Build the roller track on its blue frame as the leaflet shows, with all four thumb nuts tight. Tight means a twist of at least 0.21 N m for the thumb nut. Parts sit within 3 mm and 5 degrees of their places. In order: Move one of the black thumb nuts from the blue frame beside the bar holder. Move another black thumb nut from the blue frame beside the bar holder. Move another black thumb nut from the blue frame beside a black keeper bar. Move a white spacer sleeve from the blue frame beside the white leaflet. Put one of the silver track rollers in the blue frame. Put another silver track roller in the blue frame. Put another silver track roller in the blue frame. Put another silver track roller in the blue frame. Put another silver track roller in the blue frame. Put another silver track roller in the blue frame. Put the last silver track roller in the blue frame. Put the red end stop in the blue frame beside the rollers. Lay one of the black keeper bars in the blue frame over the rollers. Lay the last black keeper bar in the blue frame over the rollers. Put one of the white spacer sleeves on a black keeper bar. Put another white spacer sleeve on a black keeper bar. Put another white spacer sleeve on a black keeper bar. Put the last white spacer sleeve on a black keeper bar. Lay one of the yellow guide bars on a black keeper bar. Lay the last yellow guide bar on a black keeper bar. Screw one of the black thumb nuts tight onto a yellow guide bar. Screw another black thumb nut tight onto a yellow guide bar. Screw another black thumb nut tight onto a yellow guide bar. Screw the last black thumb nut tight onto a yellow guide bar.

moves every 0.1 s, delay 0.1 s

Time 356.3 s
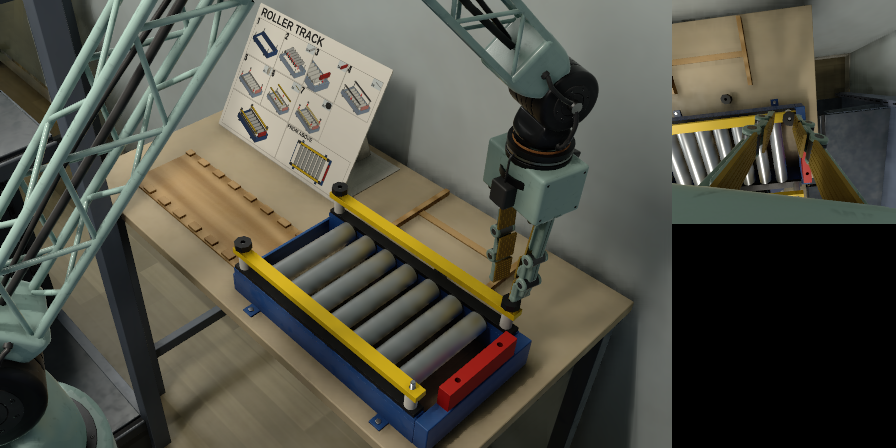C540 R567706463499600502550502413040e483546428

R476508545500490500500
R474511548500489500500
R474513549501489501500
R476518546501489501500
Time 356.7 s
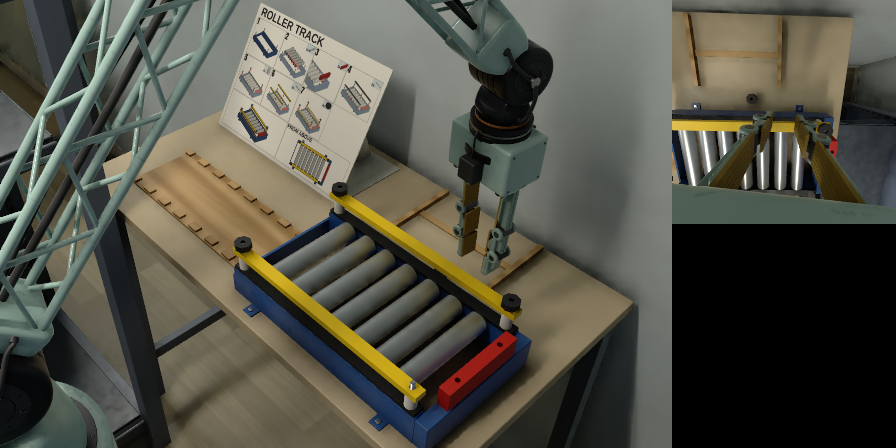C540 R558710480499600500561501421043e480547437

R479525542501490501500
R483533534501492501500
R487538525502494500500
R492538515
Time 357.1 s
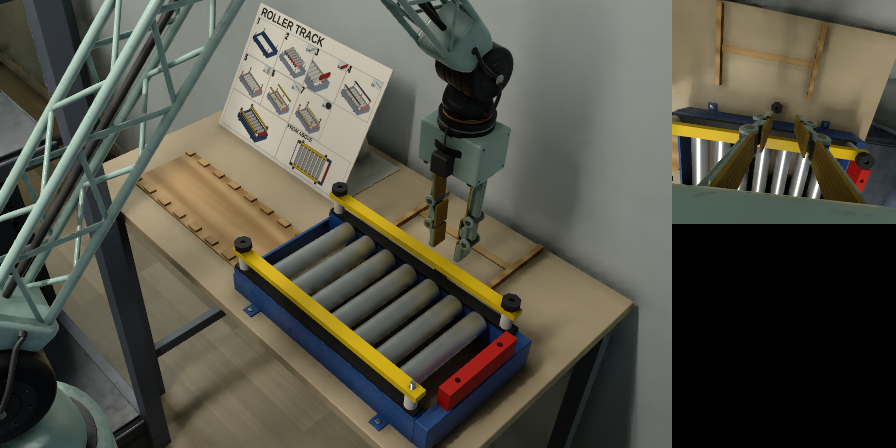C540 R549723497498600500572501430043e481554452

R496533508502499500500
R500523502
R500514501
R500507500
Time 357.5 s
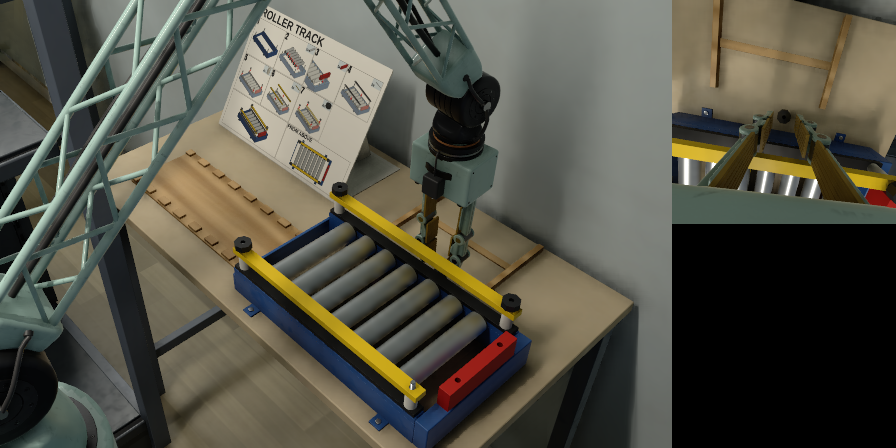C540 R548733500498600500572502431043e485558456

hold
hold
hold
hold
R500505499500499500500
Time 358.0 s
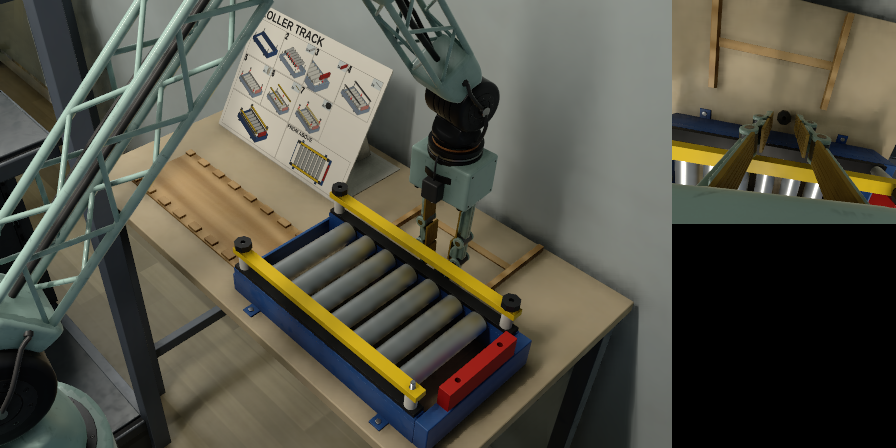C540 R548734500498600501572502431043e486559456

R501510499500498500500
R501514500
R500515500500499500500
R499513500
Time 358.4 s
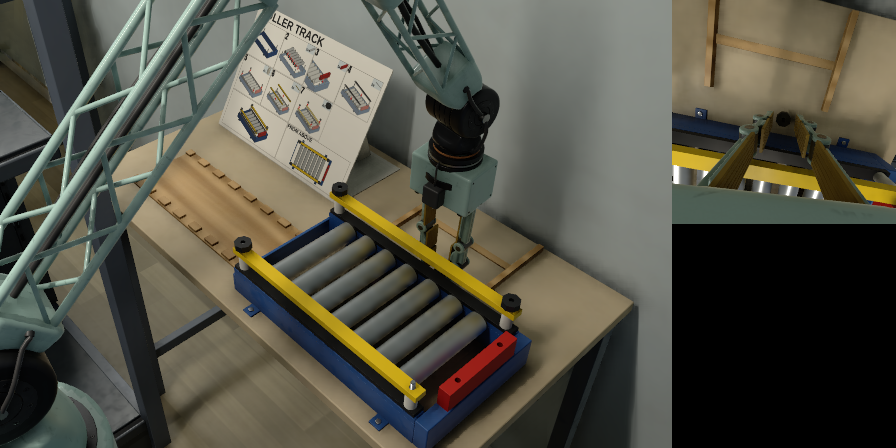C540 R549738499498600501573502432043e488562457

R500509500
R500503500
hold
hold
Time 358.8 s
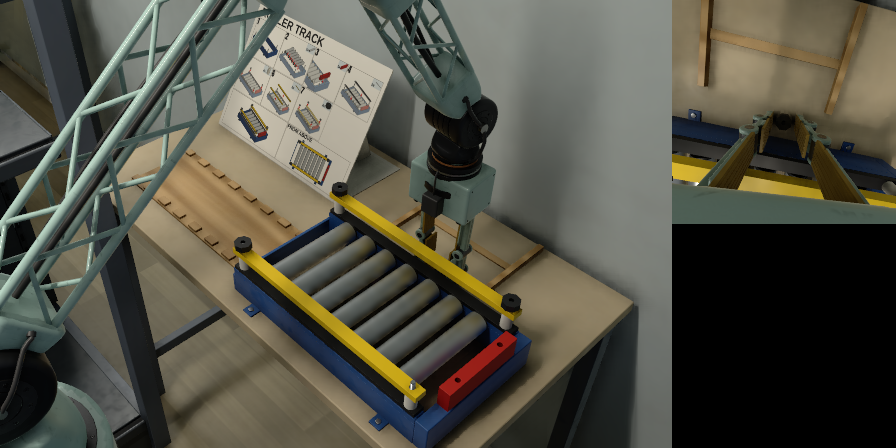C540 R548741499498600501574502432043e489563458

R500500500500500500479
hold
hold
hold
hold
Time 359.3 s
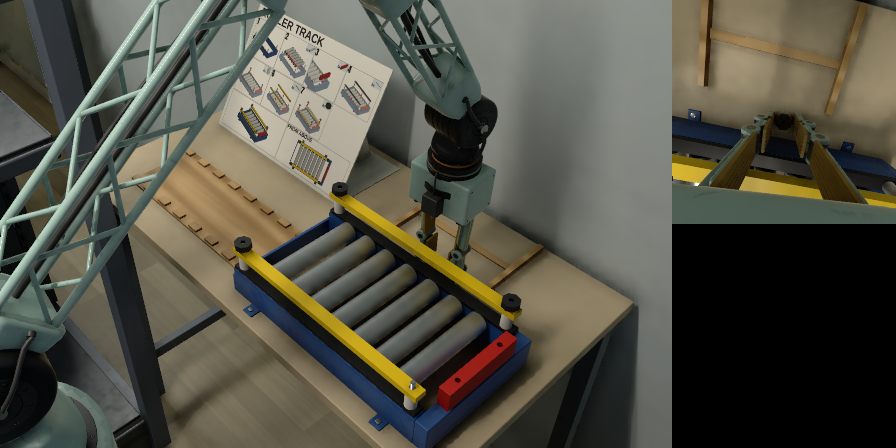C540 R548741499498600501574502432033e489563458

hold
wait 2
R500492500500500500492
R500482500
R500468499
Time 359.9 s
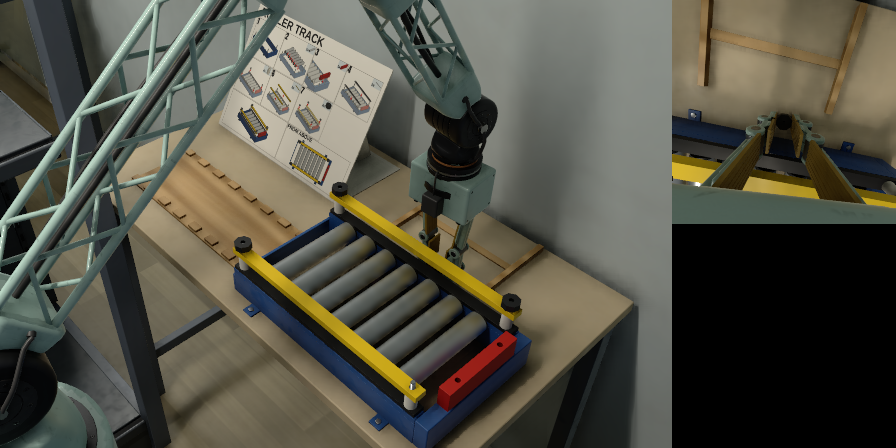C540 R548741499498600501574502432029e489563458

R501460499
R500452498499499501500
R498450495499496501500
R495455484499488501500
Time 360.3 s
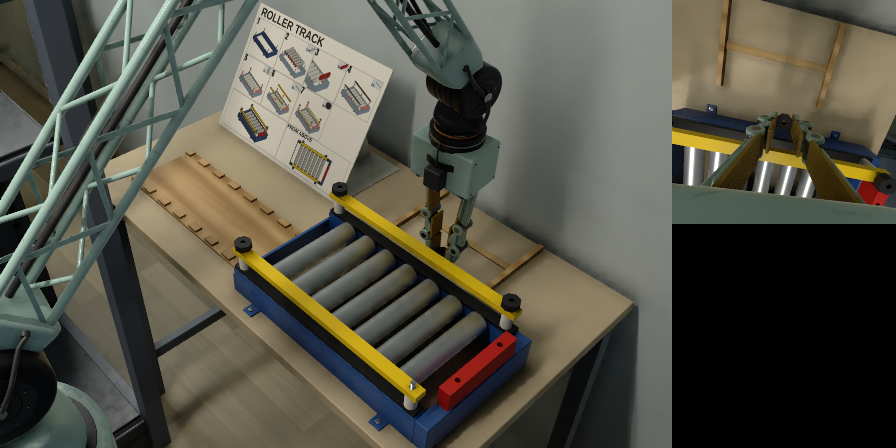C540 R548725499499600502574502433029e481554452

R491462470500480501500
R489472457500473501500
R487478449499468501500
R486485446499466501500
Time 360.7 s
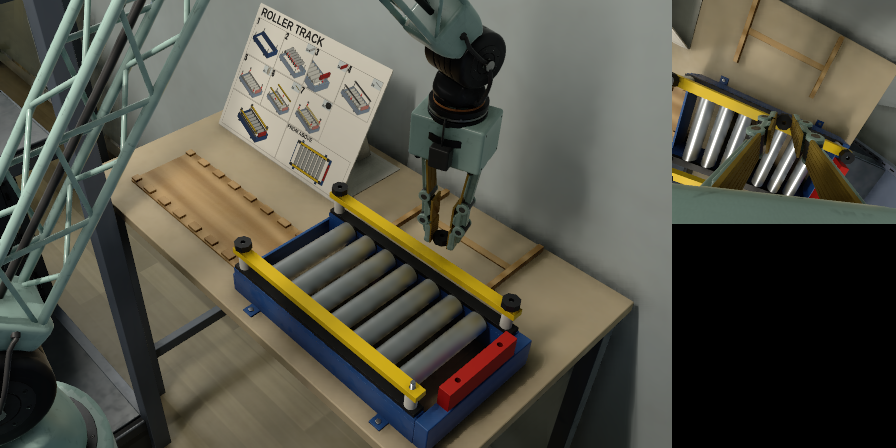C540 R545708488499600502589502455029e471543441

R485489445498465501500
R486492444498465501500
R487495444497466501500
R487497445497467501500
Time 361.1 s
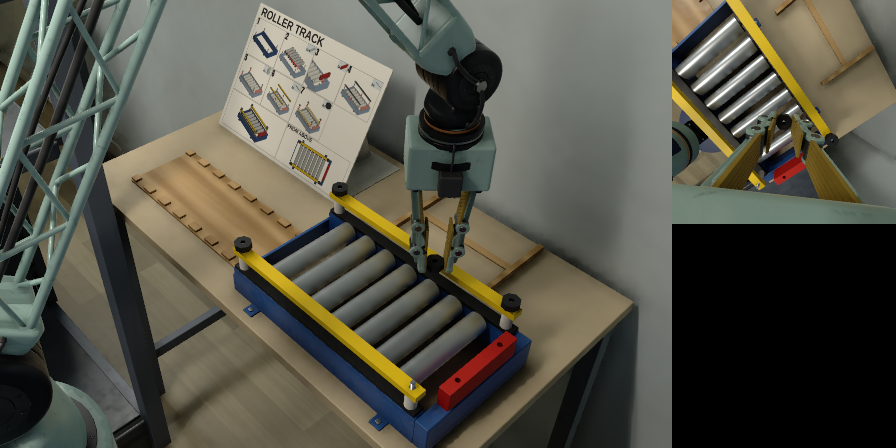C540 R538702462499600502600501510029e462533423

R486497446497466501500
R486497446498466500500
R488499447498467500500
R489502449498468501500
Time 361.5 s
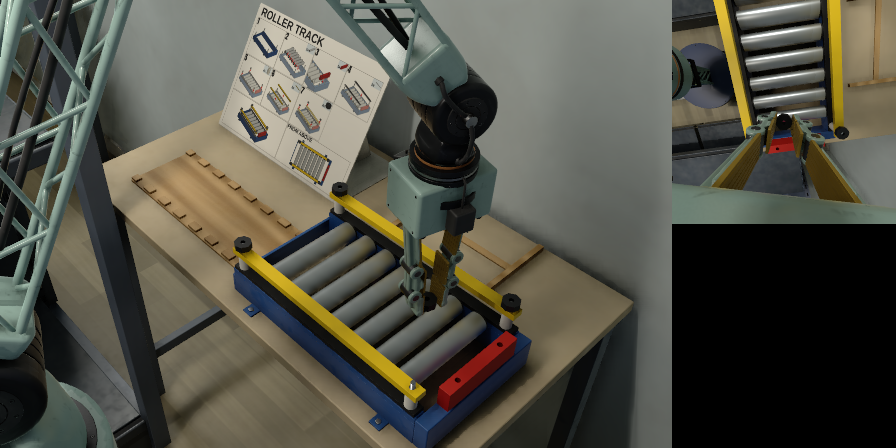C540 R533701443499600501586500551029e458529415

R489505451497469501500
R490510458497473500500
R492516468498479500500
R496518481498487500500
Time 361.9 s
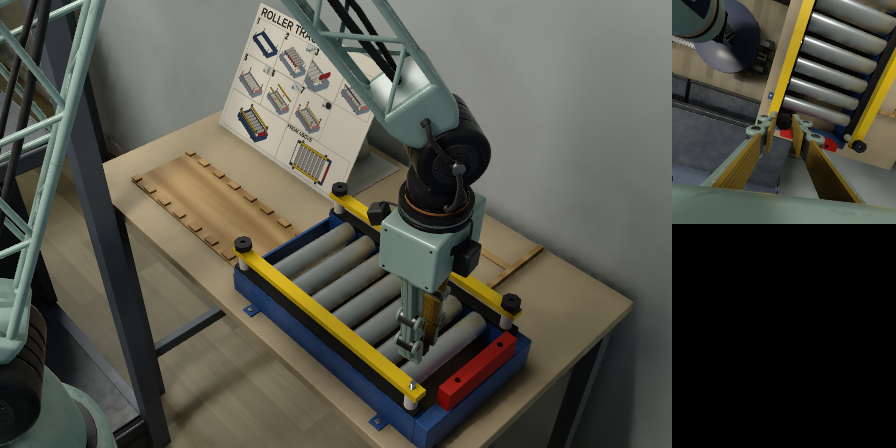C540 R528703423499600501556500583029e455527405

R498516491
R500509497498499500500
R501504499
hold
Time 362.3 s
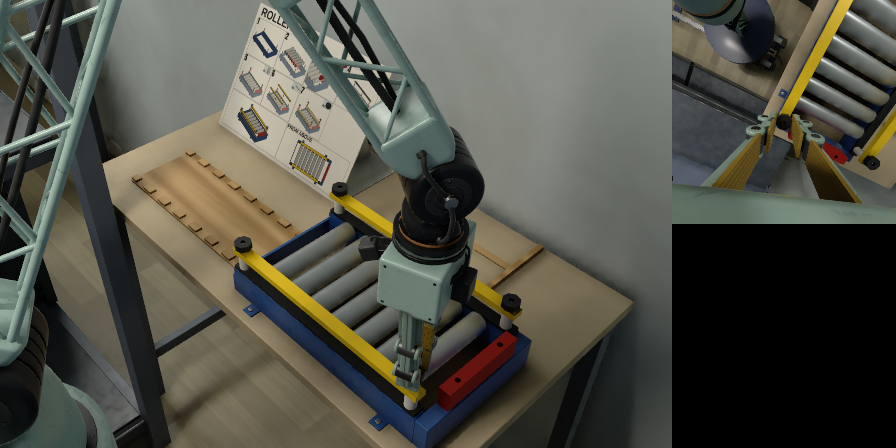C540 R527709417499600499546502589029e459529405

R500500500
hold
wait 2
R500503501
R500505501
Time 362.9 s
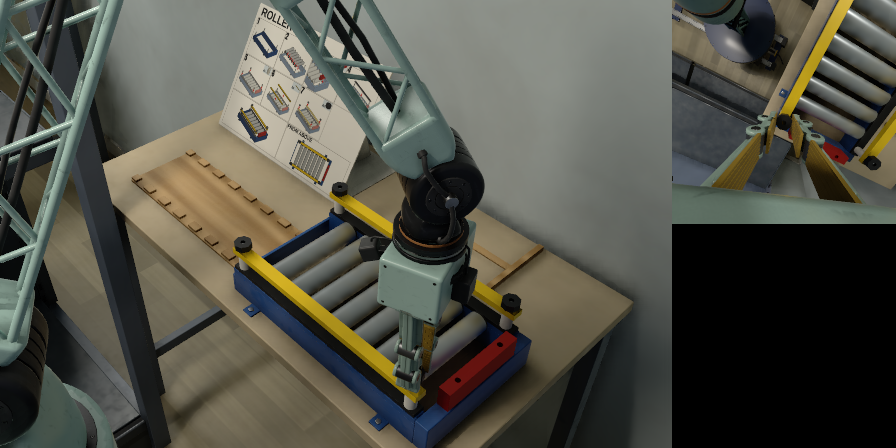C540 R527709417499600499547502589029e459529405

R500507500
R499507500
R500506500
hold
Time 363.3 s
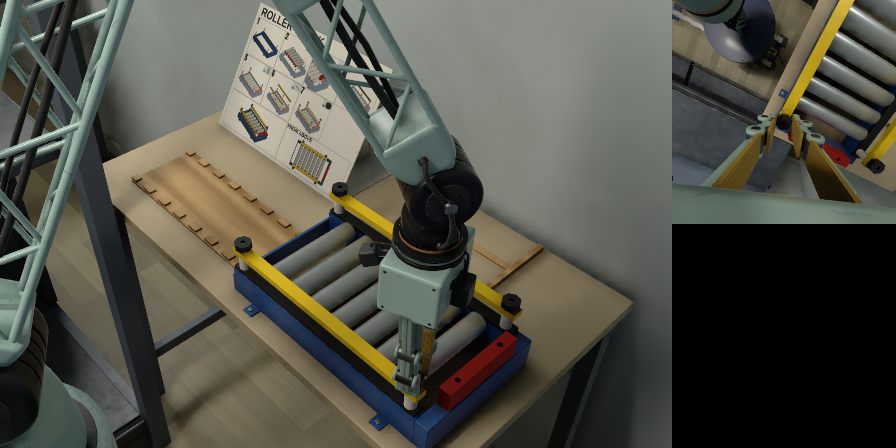C540 R527712418499600498547502589029e462530405

hold
hold
R500501500500505500500
R500503500500513500500
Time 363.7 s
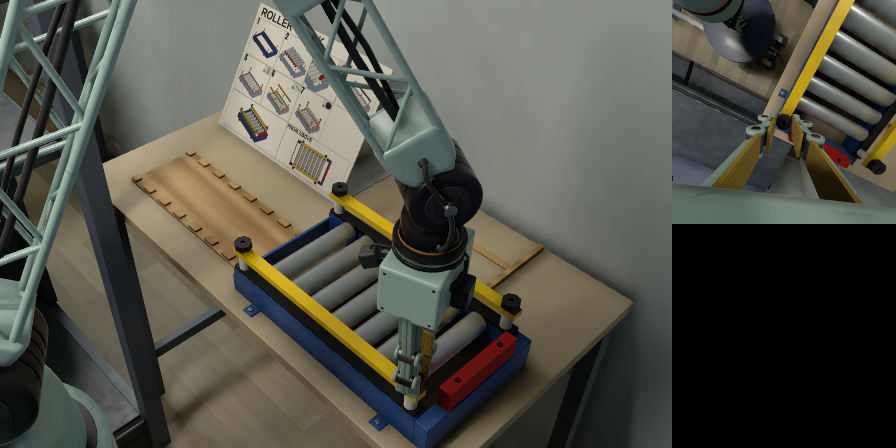C540 R527713418499600498549502587029e462530405

R500503500500525500500
R500503500500536500500
R500503500500541500500
R500503500500542500500
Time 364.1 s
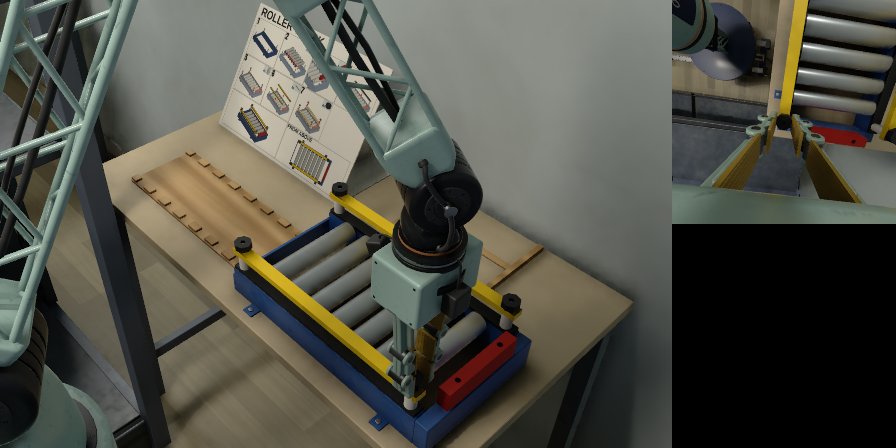C540 R527713418499600499578502562029e462530405

R500503500500542500500
R500503500500542500500
R500503500500542500500
R500503500500543500500
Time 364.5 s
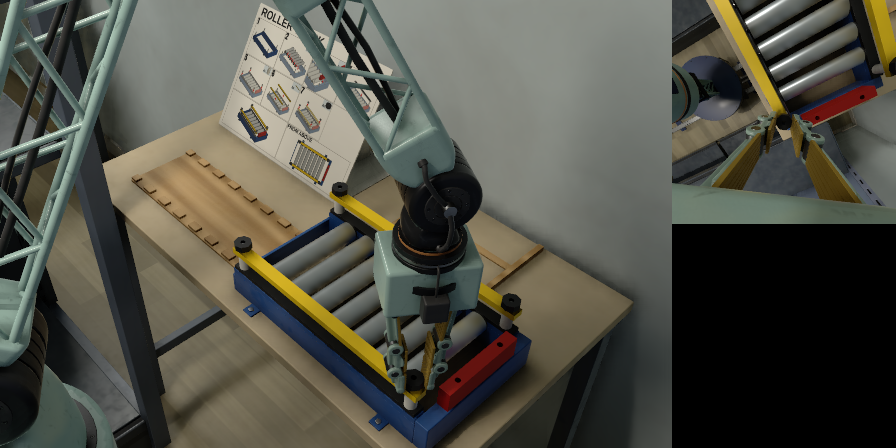C540 R527713418498600500600502499029e462530405

R499503500500543500500
R499503500500542500500
R499503500500542500500
R499503500500542500500
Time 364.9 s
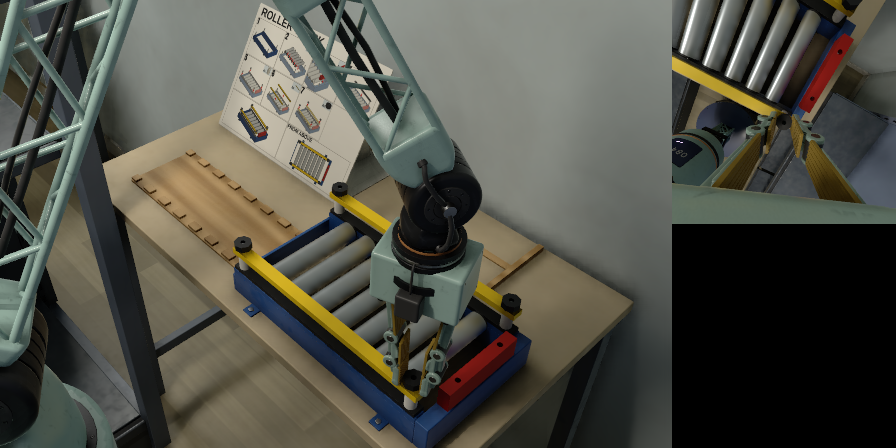C540 R527713418499600501581502442029e462530405

R499503500500542500500
R499503500500542500500
R499503500500543500500
R499503500500543500500
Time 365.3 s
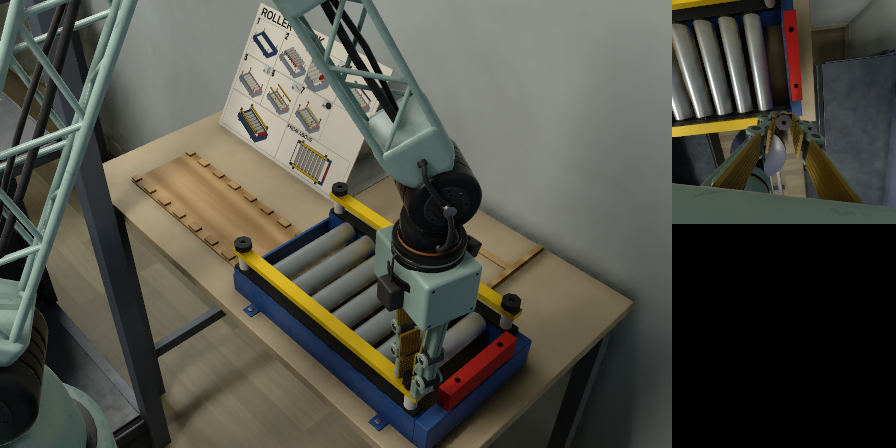C540 R528713418499600501533501406029e462530405

R499503500500542500500
R499503500500542500500
R499503500500542500500
R499503500500542500500
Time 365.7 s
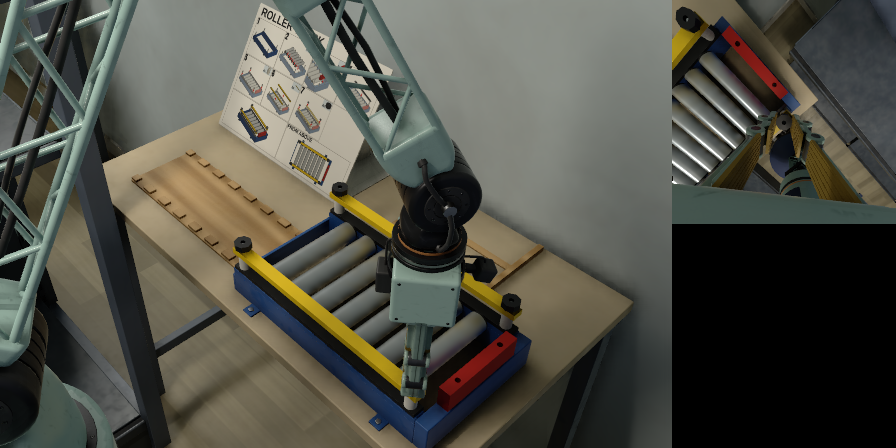C540 R528713418500600501473502404029e462530405

R499503500500542500500
R499503500500542500500
R500504500500542500500
R500504500500542500500
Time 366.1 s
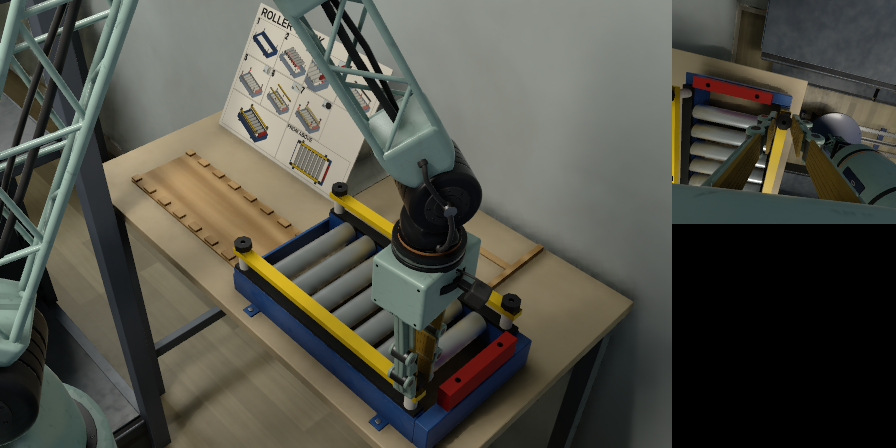C540 R528713418501600501422502437029e462530405

R499504500500542500500
R499504500500542500500
R499504500501542500500
R500504500501543500500
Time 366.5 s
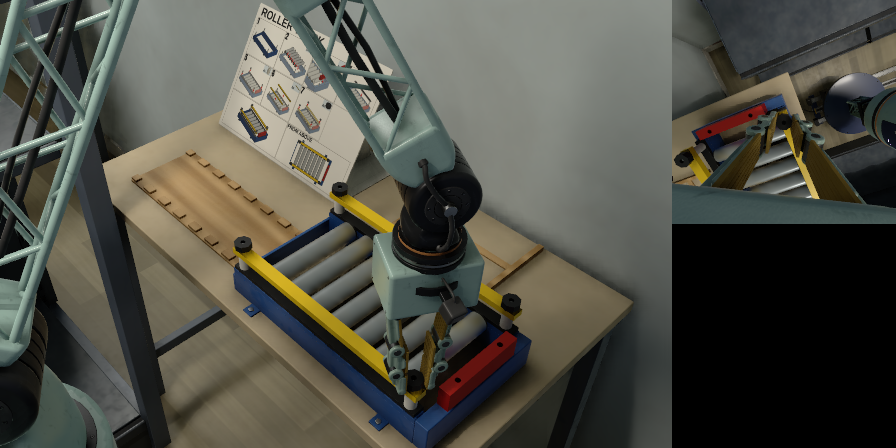C540 R528713417502600500400502493029e462530405

R500504500500543500500
R500504500500542500500
R500504500500542500500
R500504500500542500500
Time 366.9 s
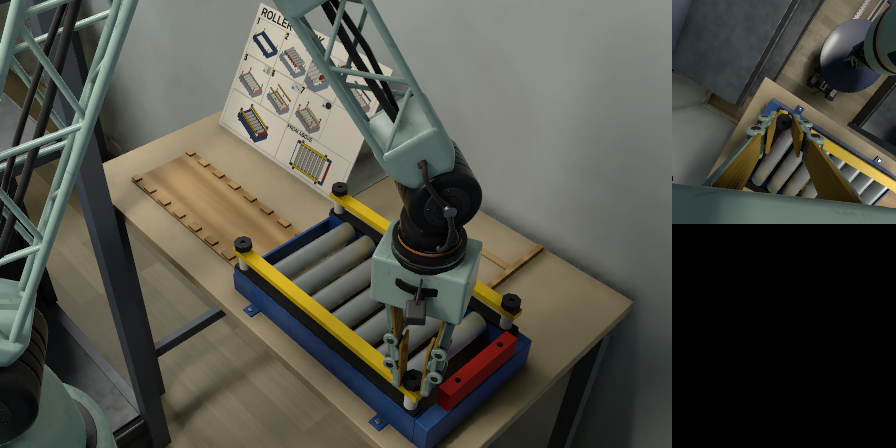C540 R528713417502600500411502545029e462530405

R500504500500542500500
R500504500500538500515
R500504500500525500509
R500503500500513500500
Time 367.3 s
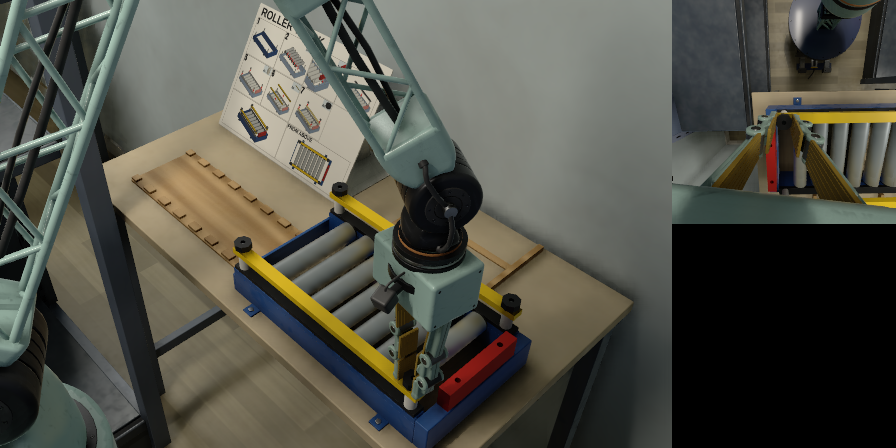C540 R527713417501600499451502587030e463530405

R500503500
R499500500500501500500
hold
R500500500
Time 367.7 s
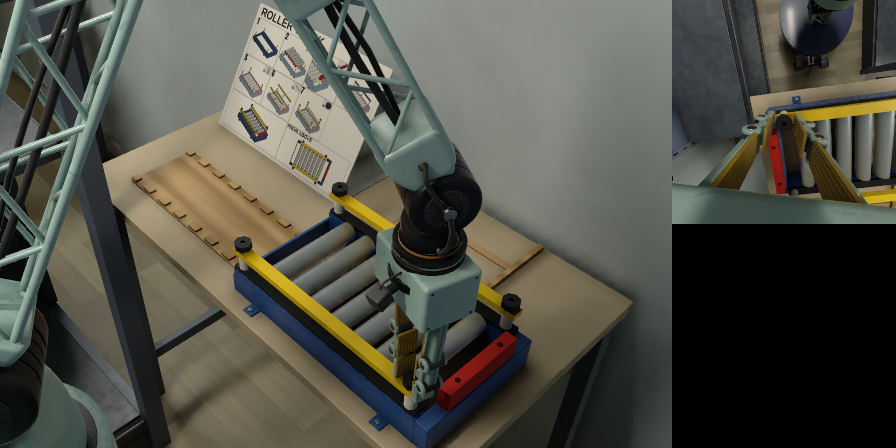C540 R527714417501600499454502589038e463531405

hold
hold
R500500500500483500500
R500500500500466500500
R500500500500458500500
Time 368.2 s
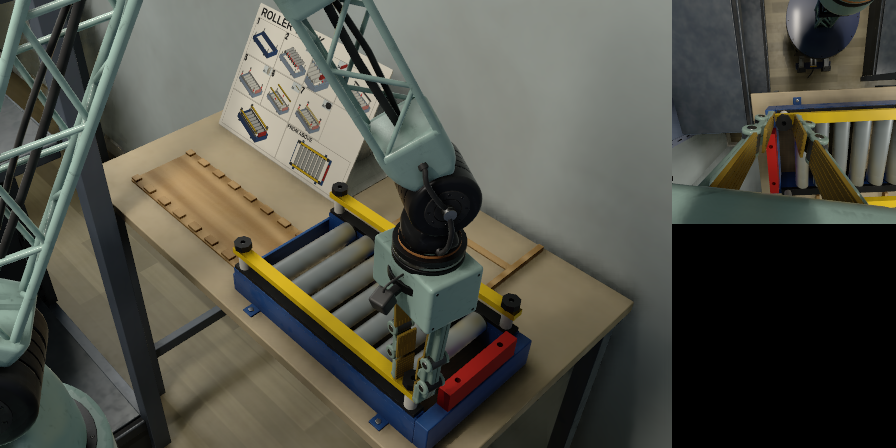C540 R527714417501600499441502581038e463531405

R500500500500458500500
R500500500500458500500
R500500500500458500500
R500500500500459500500
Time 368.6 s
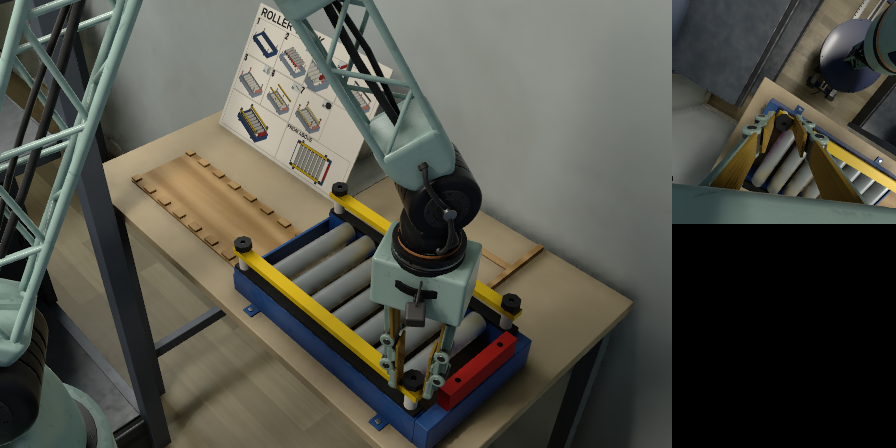C540 R528714417502600500403502524038e463531405

R501500500500459500500
R500500500500459500500
R500500500500458500500
R500500500500458500500
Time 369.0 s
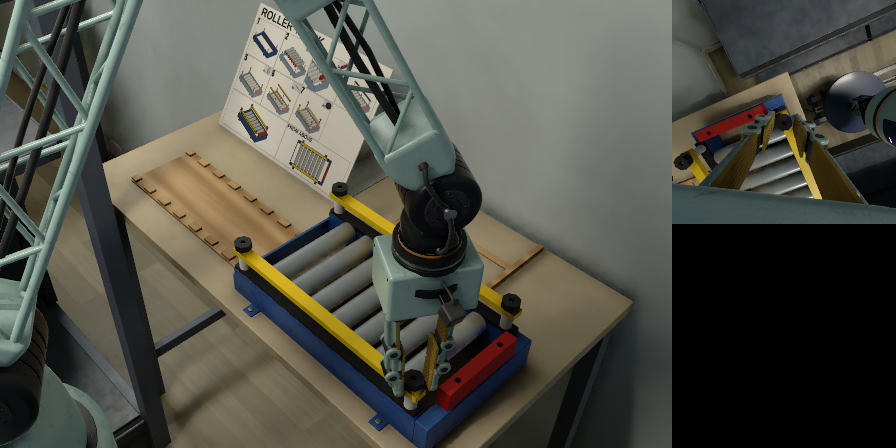C540 R528714418502600501404502472038e463531405

R500500500500458500500
R500500500500459500500
R500500500500459500500
R500500500500458501500
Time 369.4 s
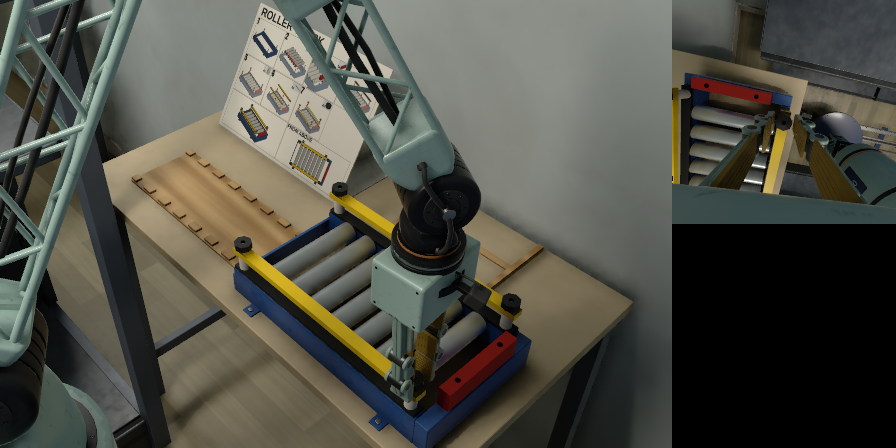C540 R528714418501600501444502417038e463531405

R500500500500458501500
R500500500500459500500
R500499499500458500500
R500499500500458500500
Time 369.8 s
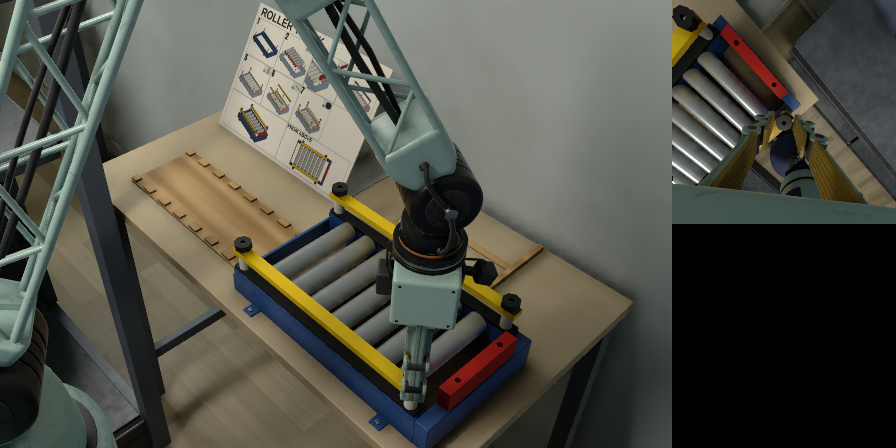C540 R528714418499600502502502400038e463531405

R501500500500459500500
R500501500500459500500
R500500500500458500500
R499500500500458500500
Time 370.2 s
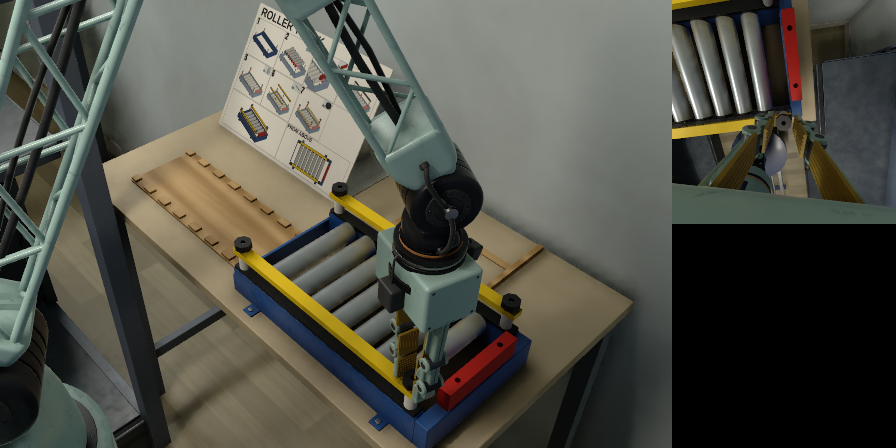C540 R528714418499600501553502415038e463531405

R499500500500458500500
R500500500500459500500
R500499500501459500500
R500499500500459500500
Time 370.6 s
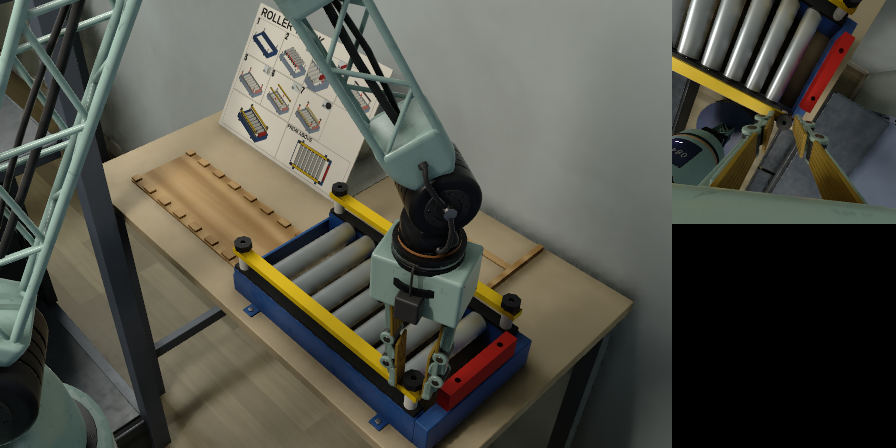C540 R527714418498600500595502468038e463531405

R500500500500458500500
R500500501500458500500
R500500500500459500500
R500500500500458500500
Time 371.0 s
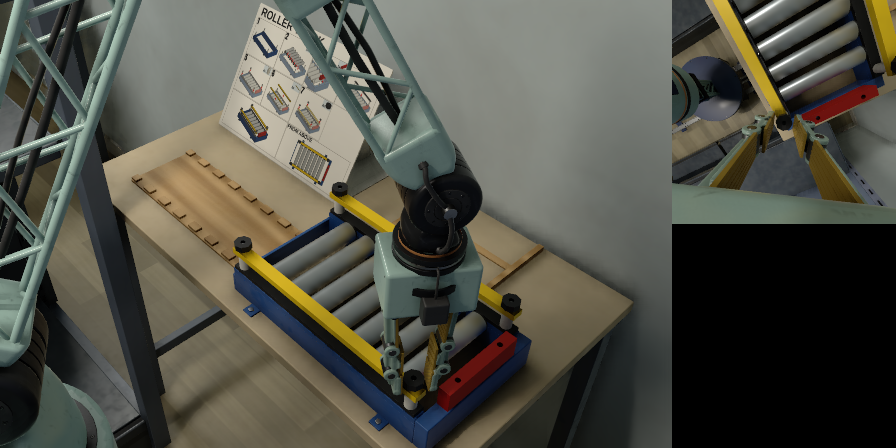C540 R527713418498600499598502521038e463531405

R500500500500458500500
R500500500500458500500
R499500500500459500500
R500500499500459500500
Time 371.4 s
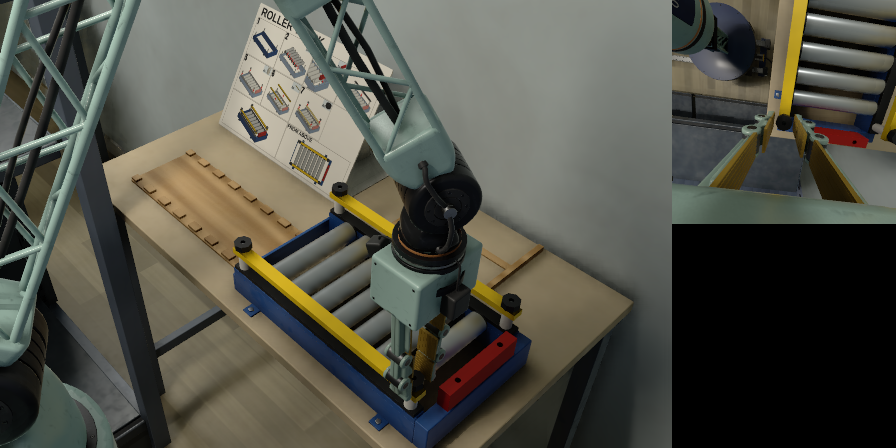C540 R527713418499600498562502578038e463531405

R500500500500459500488
R500500500500467500500
R500500500500480500500
R500500499500492500500
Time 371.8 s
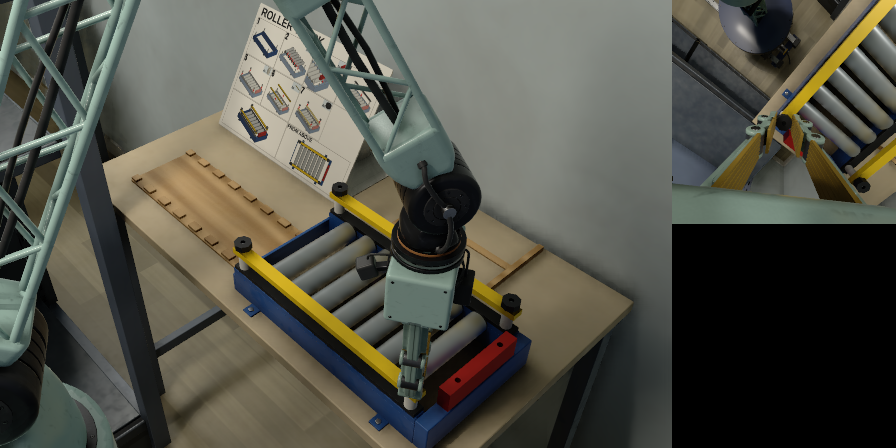C540 R527713418500600498522502598029e463531405

hold
R500500500500500500495
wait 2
R500500500500511500500
R500500500500527500500
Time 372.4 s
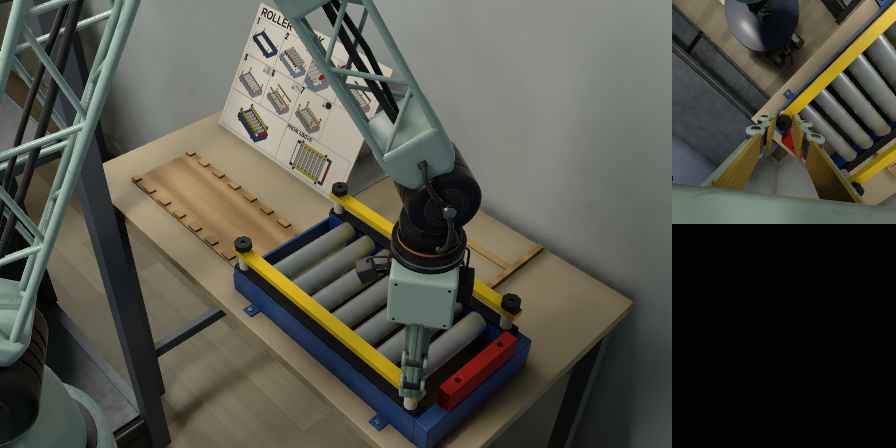C540 R527713417500600498518502598029e463531405

R500500500500538500500
R500500500500542500500
R500500499500542500500
R500500499500542500500
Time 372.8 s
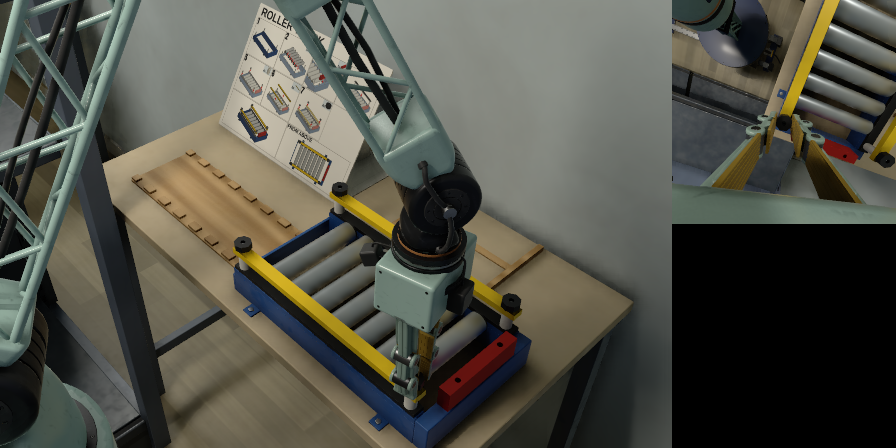C540 R527713418499600498562502579029e463531405

R500500499500541500500
R500500499500541500500
R500500499500542500500
R500500499500542500500
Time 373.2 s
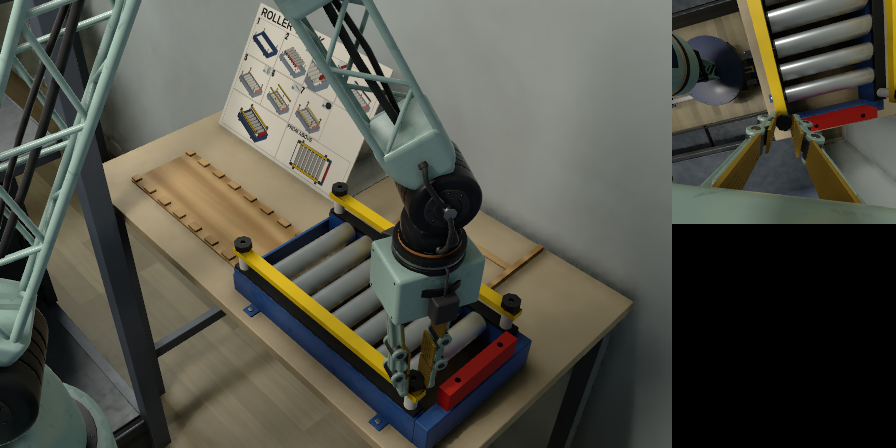C540 R527713418498600499596502529029e463531405

R500500499500542500500
R500500499500542500500
R500500499500542500500
R500500499500542500500
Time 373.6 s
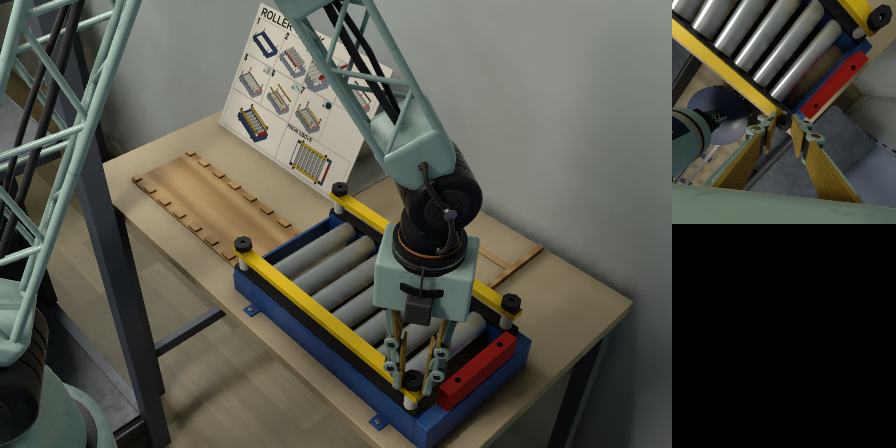C540 R527714418498600501592502461029e463531405

R500500499500541500500
R499500499500541500500
R499500499500542501500
R499500499500542501500
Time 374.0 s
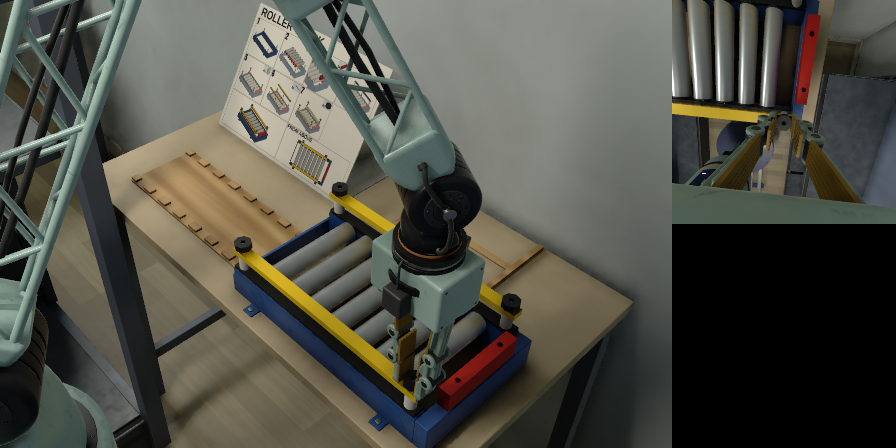C540 R528714418499600502554502416029e463531405

R499500500500542501500
R499500500499541500500
R499500500500542500500
R499500500500542500500
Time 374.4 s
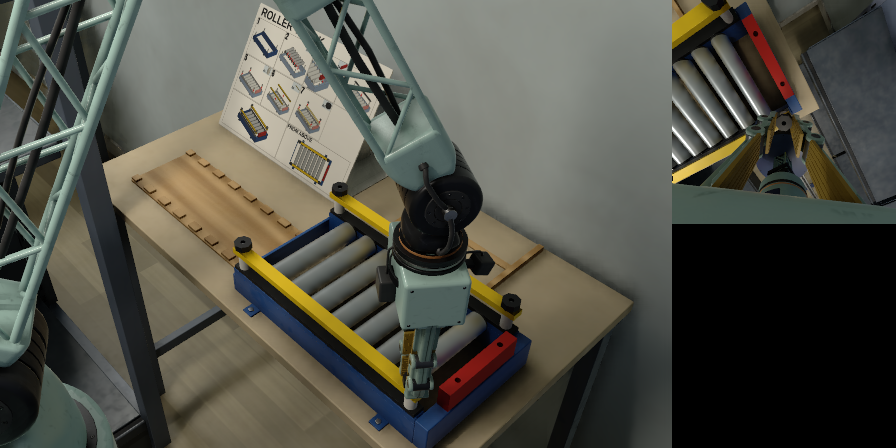C540 R528714418500600502495502400029e463531405

R499500500500542501500
R499500500500542501500
R499500500500541500500
R499500500500541500500
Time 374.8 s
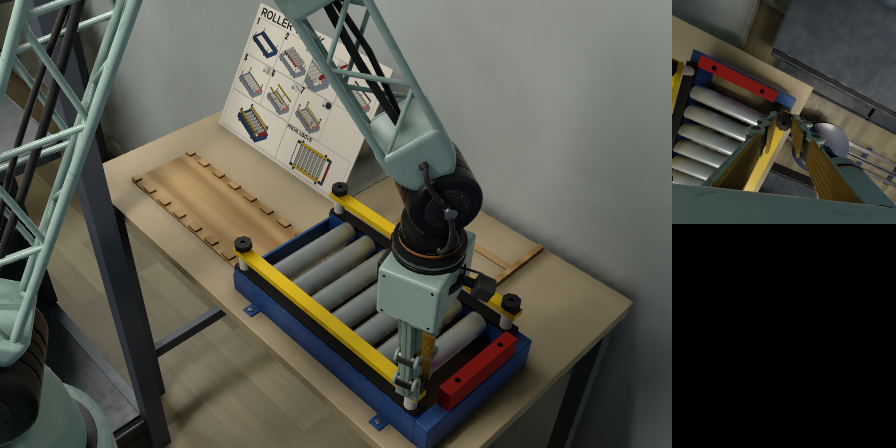C540 R528714418501600501438502421029e463531405

R499500501500542500500
R499500501501542501500
R499500501501541500500
R499500501501542500500
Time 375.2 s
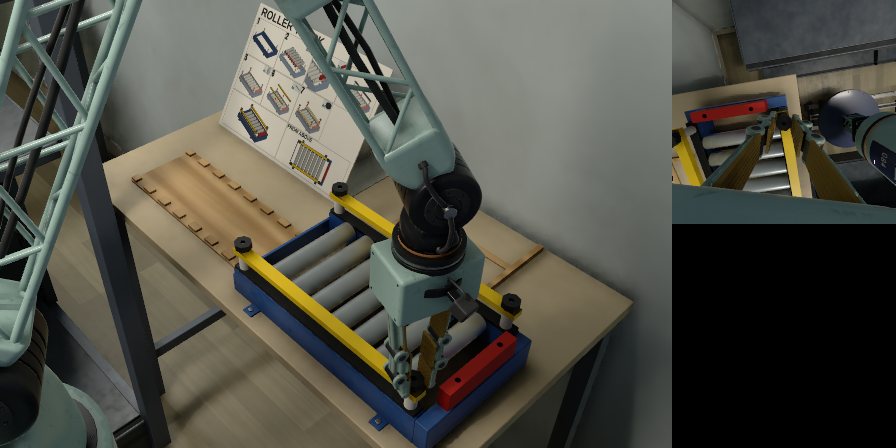C540 R528714417501600501404502471029e463531405

R499500501500542500500
R500500501500541500500
R500500501500542500500
R500500501500542500500
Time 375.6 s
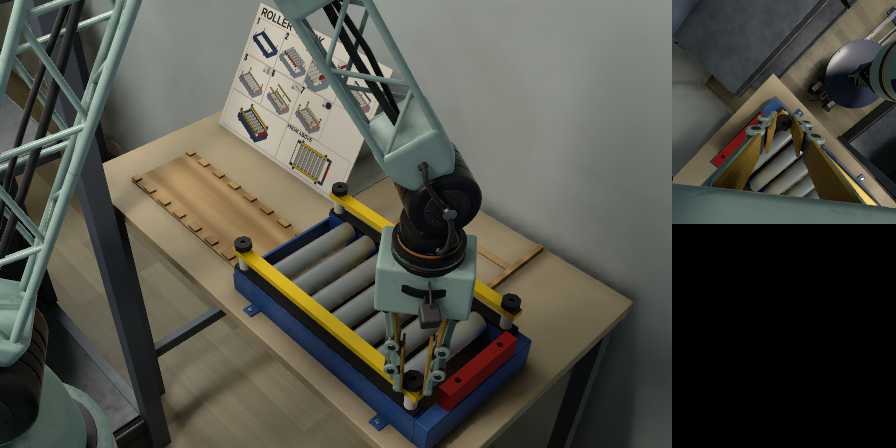C540 R528714417502600500403502524029e463531405

R500500501500541500500
R500500501500541500500
R500500501501537500514
R500500500501525500509
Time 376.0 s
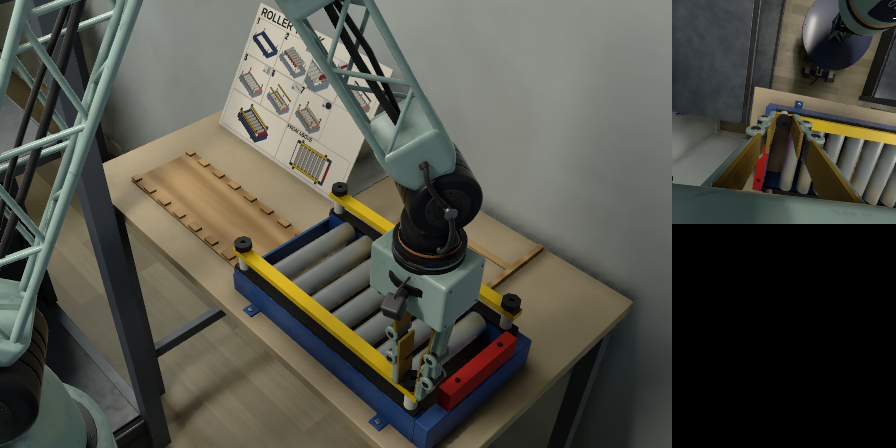C540 R527714417501600498440502580029e463531405

R500500500500512500500
R500500500500504500500
hold
hold
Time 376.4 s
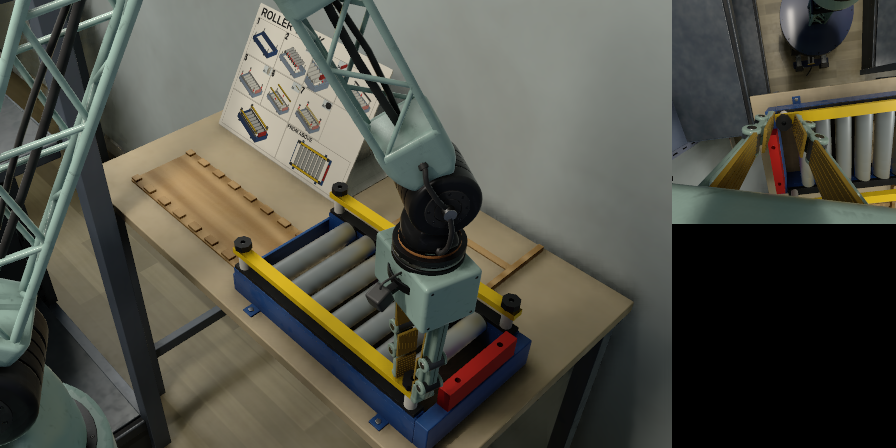C540 R527714417501600499454502589038e463531405

hold
hold
R500500500500483500500
R500500500500466500500
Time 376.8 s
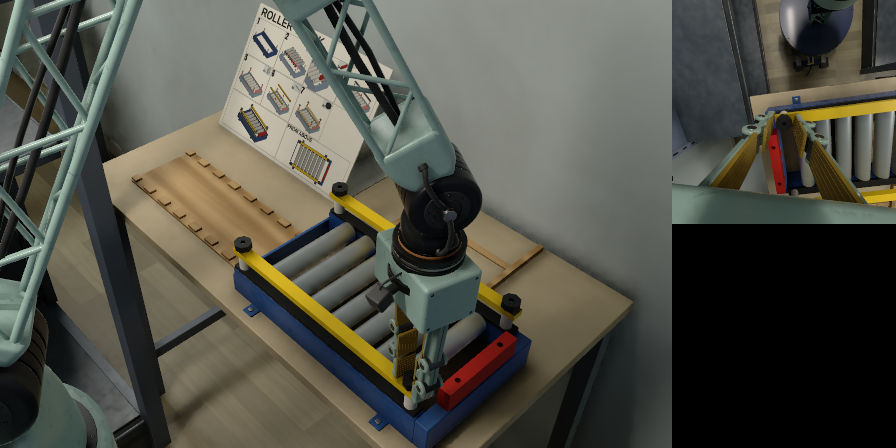C540 R527714417501600499453501588038e463531405

R500501500500459500500
R500501500500459500500
R500500500500459500500
R500500500500459500500
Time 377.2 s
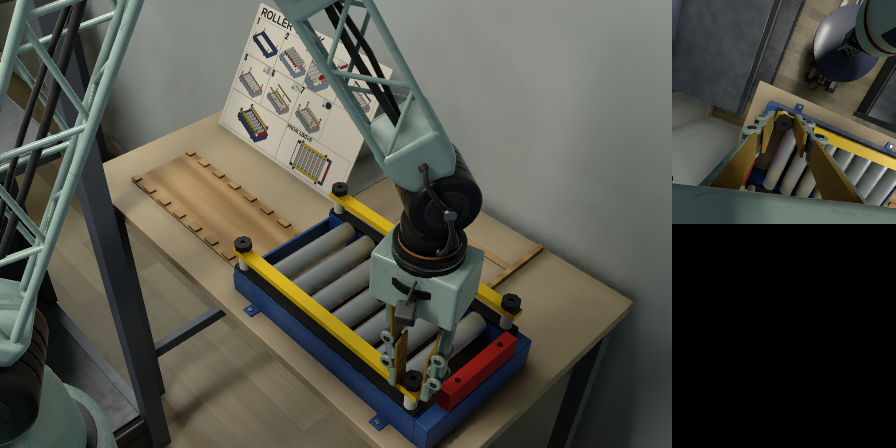C540 R527714417501600500408501539038e463531405

R501500500500459500500
R501500500500459500500
R500499500500459500500
R499499500500459500500
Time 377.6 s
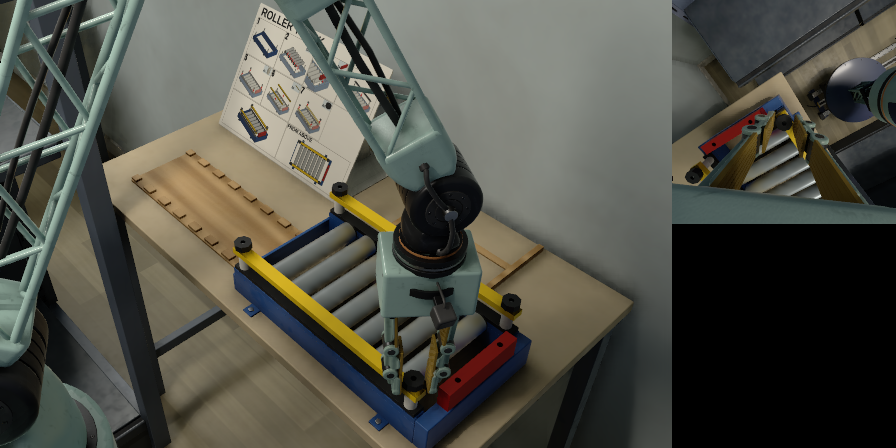C540 R528714417501600500401501488038e463531405

R499500500500459500500
R500500500500459500500
R500500499500459500500
R500500500500459500500
